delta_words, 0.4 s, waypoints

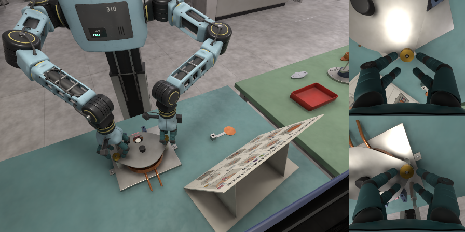R -236 608 406, 0 100 0, -100 0 -7, 37, tips 19 -26 131, 19 27 131, -19 22 130, -19 -22 130. L -38 607 468, 0 100 0, 11 0 99, 36, tips 18 26 131, 19 -26 131, -19 -21 130, -19 21 130. Base. Camera 1555, -2 72 69, 100 3 0

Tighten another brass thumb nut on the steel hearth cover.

R left 15 up 1 near 10 ccw 56 close 1t500501500i500499500m500503501r500496501 L left 8 away 17 ccw 60 close 1t500499500i500499500m500495501r500505501 B500499500
